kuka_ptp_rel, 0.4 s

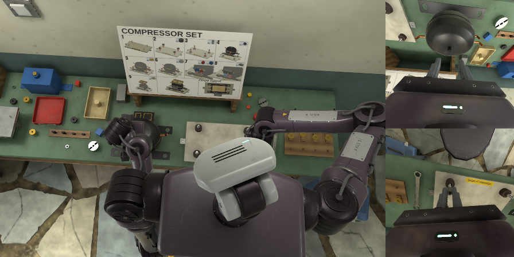R joints 74 36 -114 114 -63 -25 150, 316 -120 85, 0 0 -100, -26 97 1, 11. L joints -22 -8 10 139 44 -92 -56, 359 310 211, 41 0 -91, 0 100 0, 44. Torso joints 901. Base. Camera -20 76 1339, 32 2 -95, 6 -100 0

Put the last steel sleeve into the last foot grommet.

R: PTP_REL {A1 -0.29, A2 0.02, A3 -0.14, A4 -0.32, A5 0.36, A6 -0.18, A7 -0.41}
R: GRIP(8.8)
